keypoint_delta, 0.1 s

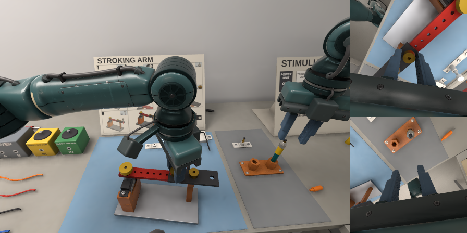R 274 261 270, 0 100 -1, 95 0 -31, 33. L 1 308 210, 1 100 0, -42 0 91, 27. Base. Head -6 37. Camera 1300, 0 61 80, 100 0 0

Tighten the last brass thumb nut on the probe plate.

R500500500 L500501500475499491525499510 B500500500 E500500
